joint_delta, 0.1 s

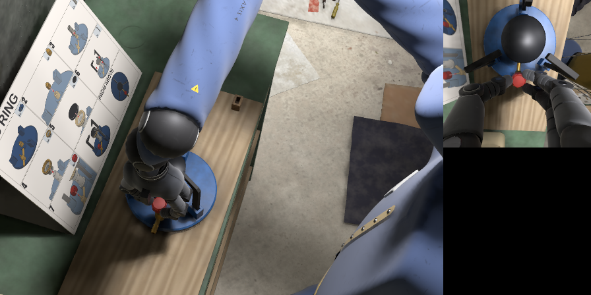R joints 122 -4 -105 114 -66 23 5, 513 204 99, 2 -8 -100, -93 -37 1, 18, tips 0 -20 176, 15 19 178, -15 21 177. Torso joints 582. Camera 103 640 1428, 26 -40 -88, -78 -62 6

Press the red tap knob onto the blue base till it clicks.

R499501499501501498500485t500514495i500486495m500488496
